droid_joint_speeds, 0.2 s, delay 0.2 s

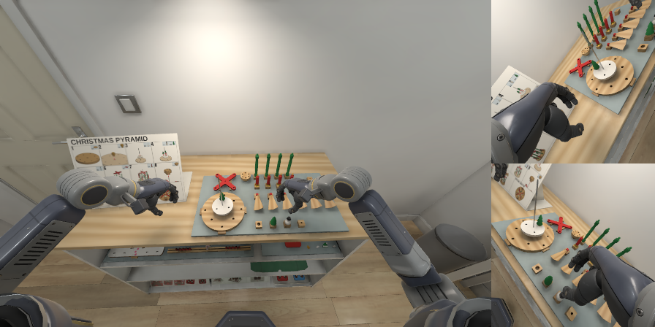R joints 59 49 -70 114 58 -82 15, 446 -138 132, -9 19 -98, 89 45 1, 39, tips 15 20 124, 24 74 125, 6 74 125, -10 40 66, -21 39 59. L joints 83 69 -80 118 72 -71 5, 425 266 152, 0 0 -100, -90 43 0, 40, tips 15 -19 124, 24 -74 125, 6 -74 125, -10 -40 66, -21 -39 59. Torso joints 631. Base. Camera 117 1 619, 74 0 -67, 1 -100 0

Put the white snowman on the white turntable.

[0.34, -0.20, -0.28, 0.06, -0.10, 0.14, -0.18, 0.61, 0.000, -0.004, 0.000, -0.005, 0.000, 0.000, 0.000, 0.005, 0.000, 0.000, 0.000, 0.009, 0.000, 0.000, 0.000, 0.00, 0.00, 0.00, 0.01, 0.00, 0.00, 0.00, 0.58, 0.000, 0.000, 0.000, 0.000, 0.000, 0.000, 0.000, 0.000, 0.000, 0.000, 0.000, 0.000, 0.000, 0.000, 0.000, 0.000, 0.000, 0.000, 0.00]
